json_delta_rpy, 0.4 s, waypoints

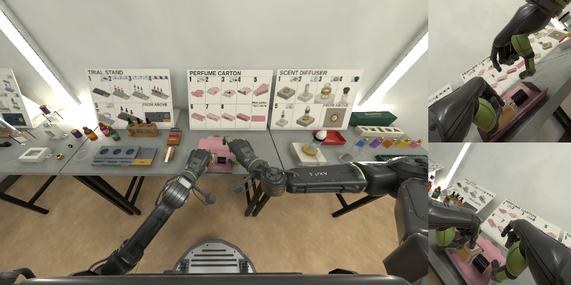R 459 -52 86, 53 38 -76, 72 28 64, 37, tips 14 12 114, 15 83 115, 6 43 74, -10 40 66, -22 39 60. L 459 14 41, 61 -27 -74, -68 30 -67, 0, tips 21 -44 80, 17 -50 125, 6 -43 75, -10 -40 66, -22 -39 60. Base. Camera 98 -2 537, 68 0 -74, 0 -100 0

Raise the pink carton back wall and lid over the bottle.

{"right": {"position": {"x": 39.9, "y": -20.2, "z": 0.0}, "rotation": {"roll": -4.8, "pitch": 15.5, "yaw": -6.3}, "thumb": {"thumb_x": 0.2, "thumb_y": -1.1, "thumb_z": 0.0}, "index": {"index_x": 0.5, "index_y": -0.3, "index_z": 0.3}, "middle": {"middle_x": 0.0, "middle_y": 0.0, "middle_z": 0.1}, "ring": {"ring_x": 0.0, "ring_y": 0.0, "ring_z": 0.1}, "little": {"little_x": 0.2, "little_y": 0.0, "little_z": 0.1}}, "left": {"position": {"x": 0.3, "y": 2.0, "z": -9.4}, "rotation": {"roll": 0.6, "pitch": 1.0, "yaw": -0.4}, "thumb": {"thumb_x": -0.1, "thumb_y": 0.1, "thumb_z": 0.0}, "index": {"index_x": 1.0, "index_y": 12.0, "index_z": -5.0}, "middle": {"middle_x": 0.0, "middle_y": 0.0, "middle_z": -0.1}, "ring": {"ring_x": -0.2, "ring_y": -0.1, "ring_z": -0.3}, "little": {"little_x": 0.0, "little_y": -0.1, "little_z": 0.0}}, "base": {"forward": 0.2, "left": 0.3, "turn_left": 0.0}}
